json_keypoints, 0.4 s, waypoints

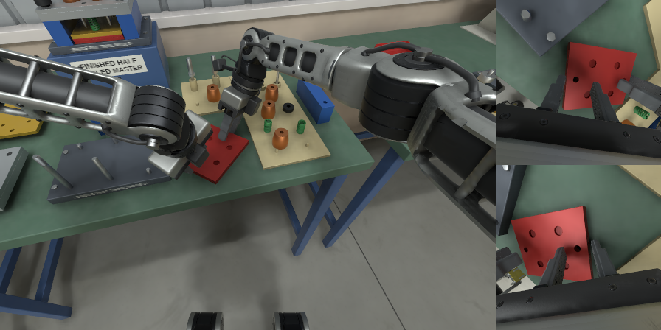R 537 52 15, -19 35 -92, 85 -40 -33, 40. L 428 115 36, 40 0 -92, 76 -56 33, 40. Base. Head 0 52. Camera 115 0 418, 62 0 -79, 0 -100 0
{"right": {"points": [559.7, 9.1, 125.2, 511.6, 63.8, 25.3, 563.0, 39.5, 5.3]}, "left": {"points": [379.9, 115.2, 146.0, 451.1, 98.4, 46.2, 405.4, 132.1, 26.1]}, "base": [0.0, 0.0, 0.000], "head": [0.001, 0.907]}

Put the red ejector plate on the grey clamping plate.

{"right": {"points": [550.2, 7.9, 160.1, 509.8, 68.0, 59.8, 556.2, 35.4, 39.6]}, "left": {"points": [414.2, 144.1, 170.6, 460.0, 90.1, 69.0, 435.9, 142.5, 48.7]}, "base": [0.8, 0.1, 0.000], "head": [0.000, 0.906]}
